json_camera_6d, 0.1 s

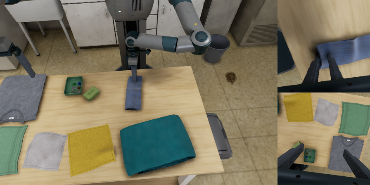R -488 -68 737, 2 57 82, -100 7 -2, 128. L -26 -89 1158, 2 73 68, -6 68 -73, 25. Camera 917, -2 -58 -82
{"right": {"position": [-0.488, -0.068, 0.737], "rotation": [0.072, 0.816, -0.574, -0.997, 0.073, -0.021], "gripper": 0.128}, "left": {"position": [-0.026, -0.089, 1.158], "rotation": [0.998, 0.023, -0.058, -0.058, 0.681, -0.730], "gripper": 0.025}}

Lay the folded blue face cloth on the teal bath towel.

{"right": {"position": [-0.488, -0.067, 0.737], "rotation": [0.073, 0.816, -0.574, -0.997, 0.073, -0.023], "gripper": 0.128}, "left": {"position": [-0.026, -0.087, 1.151], "rotation": [0.998, 0.029, -0.051, -0.053, 0.808, -0.586], "gripper": 0.020}}
